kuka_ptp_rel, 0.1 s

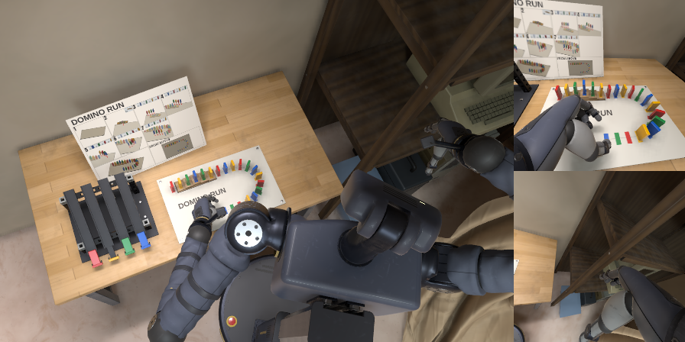R joints 4 136 43 133 119 -66 66, 350 -175 586, 0 0 -100, 100 0 0, 96, tips 15 -12 123, 21 106 124, 4 106 125, -13 107 122, -28 104 102. L joints -59 24 13 121 16 -18 71, 251 332 76, 38 -50 -78, -71 -70 10, 23, tips 15 -20 124, 15 -73 125, 7 -43 74, -10 -40 66, -21 -39 59. Torso joints 814. Base. Camera -185 245 1470, 39 -1 -92, 19 -98 9

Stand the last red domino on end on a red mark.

R: PTP_REL {A1 -0.04, A2 0.09, A3 0.04, A4 0.01, A5 0.01, A6 0.06, A7 0.07}
L: PTP_REL {A1 -1.84, A2 -0.69, A3 3.20, A4 1.33, A5 0.42, A6 -4.31, A7 2.04}
